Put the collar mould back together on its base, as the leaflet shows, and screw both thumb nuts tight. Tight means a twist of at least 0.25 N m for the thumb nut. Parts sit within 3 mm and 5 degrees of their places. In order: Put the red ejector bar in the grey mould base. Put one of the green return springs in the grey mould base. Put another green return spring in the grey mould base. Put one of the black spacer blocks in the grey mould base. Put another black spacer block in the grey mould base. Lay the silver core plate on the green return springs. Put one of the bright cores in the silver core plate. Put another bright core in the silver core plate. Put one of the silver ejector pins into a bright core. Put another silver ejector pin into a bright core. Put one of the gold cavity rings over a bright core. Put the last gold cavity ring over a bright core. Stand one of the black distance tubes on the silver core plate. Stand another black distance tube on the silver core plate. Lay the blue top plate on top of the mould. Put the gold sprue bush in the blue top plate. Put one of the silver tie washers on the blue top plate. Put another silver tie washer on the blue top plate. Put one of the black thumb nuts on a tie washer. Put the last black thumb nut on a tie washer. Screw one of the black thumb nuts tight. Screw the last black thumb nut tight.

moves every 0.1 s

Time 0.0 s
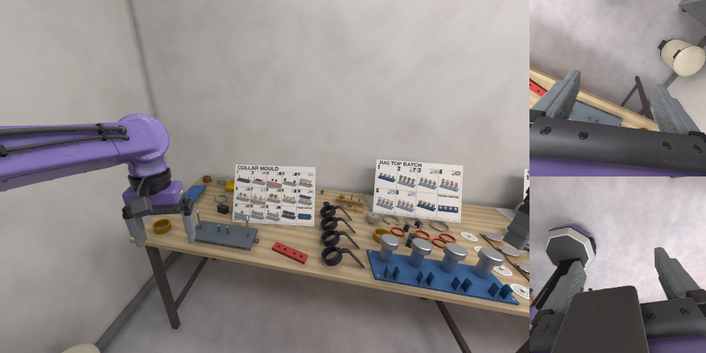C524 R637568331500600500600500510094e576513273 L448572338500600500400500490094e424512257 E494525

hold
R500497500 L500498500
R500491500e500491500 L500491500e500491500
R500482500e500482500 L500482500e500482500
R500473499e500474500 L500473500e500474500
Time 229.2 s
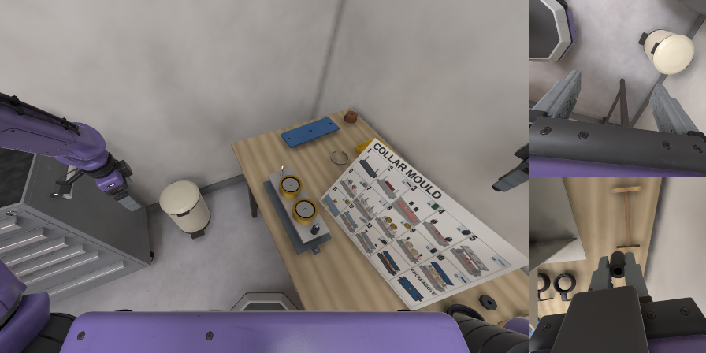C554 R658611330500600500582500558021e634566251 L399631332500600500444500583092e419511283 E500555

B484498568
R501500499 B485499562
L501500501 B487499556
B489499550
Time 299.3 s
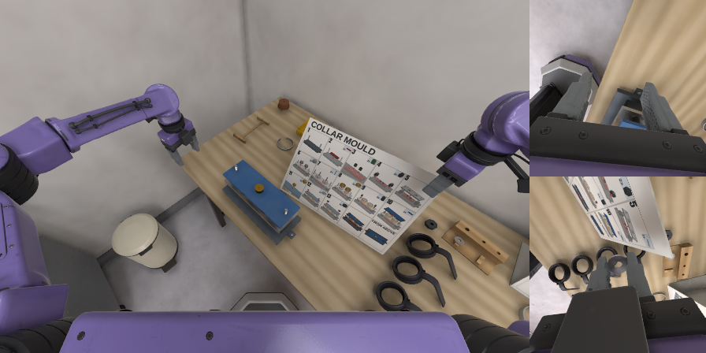C554 R603604322500600500581500558025e634567248 L433630371500600500554500584066e394559298 E500555

R431520508
R431521507
R431521506
R431522504
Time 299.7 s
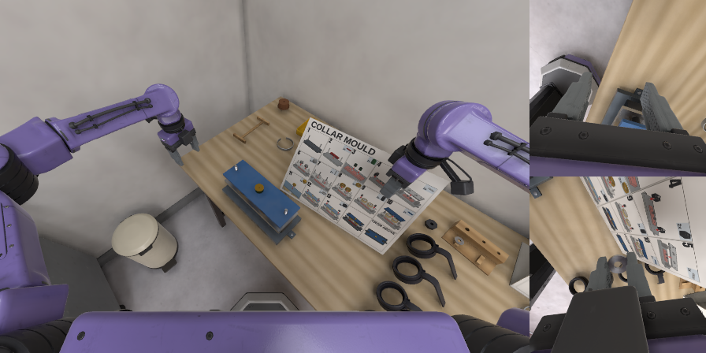C554 R578611325500600500581500558025e632563261 L433630371500600500554500584066e394559298 E500555

R431522503
R431522501
R431522501e472494553
R432522500e467498553
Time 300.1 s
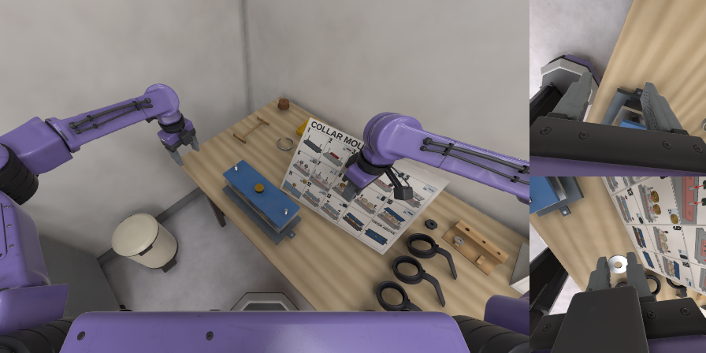C554 R556618326500600500581500558025e625560278 L433630371500600500554500584066e394559298 E500555

R432523499
R432524498
R433525497e452502548
R437526497e451507543
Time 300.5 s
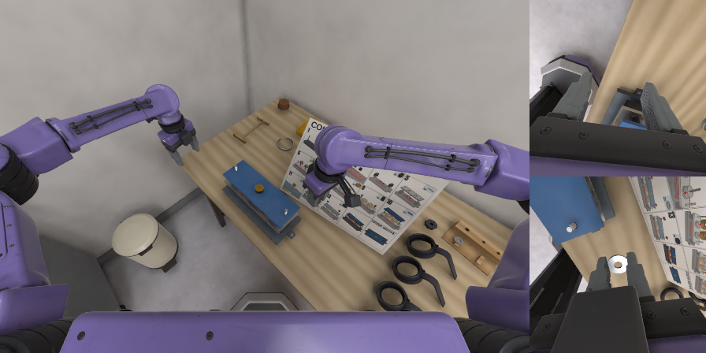C554 R533626326500600500581500558025e611559296 L433631371500600500554500584066e394559298 E500555

R443527497e454511536
R457526497e463512526
R471523498e474511517
R485516498e488508508
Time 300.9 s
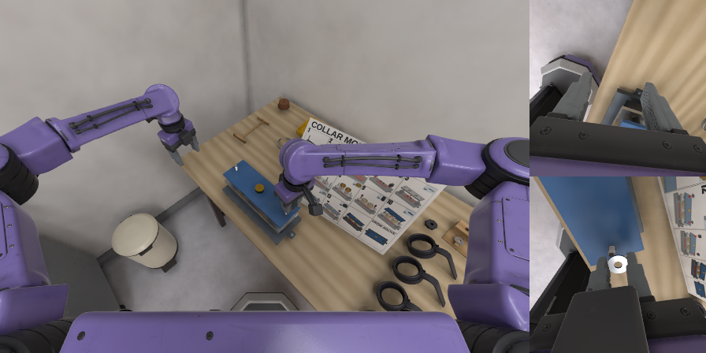C554 R518634325500600500581500558025e598563305 L433631371500600500554500584066e394559298 E500555

R494508499
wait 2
R500500500
hold
R500501500
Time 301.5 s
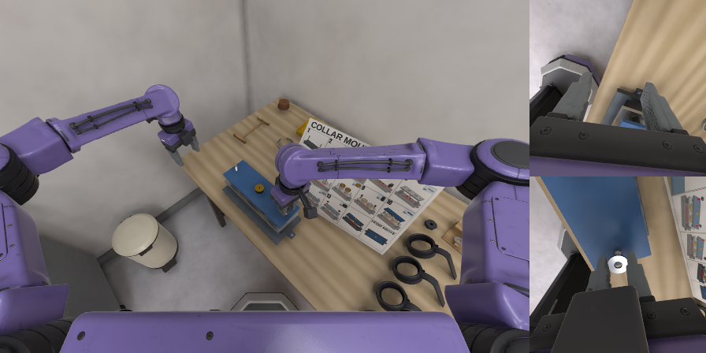C554 R516637325499600500581501558025e597564306 L433631371500600500554500584066e394559298 E500555

R500502500
R500503500
R500504500
R500506500
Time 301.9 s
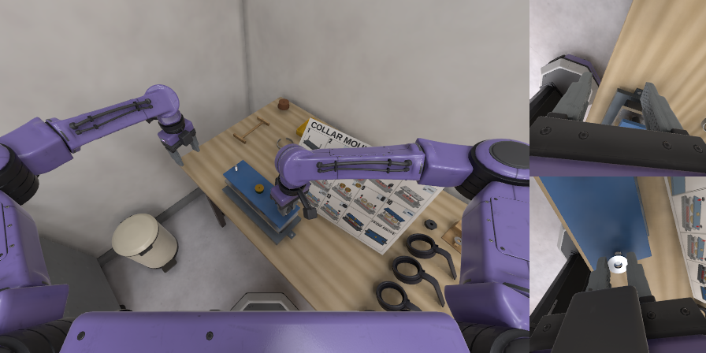C554 R516637325499600500581501558025e596564306 L433631371500600500554500584066e394559298 E500555

R500506500
R500507500
R500507500
R500507499
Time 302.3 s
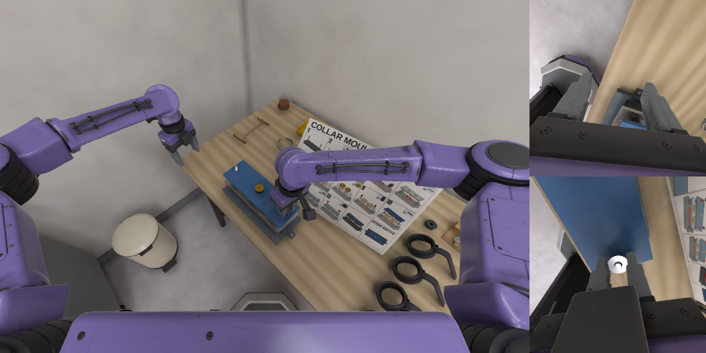C554 R516640325499600500581501558025e596565307 L433631371500600500554500584066e394559298 E500555

R500506499
R500506500
R500506500
R500507500
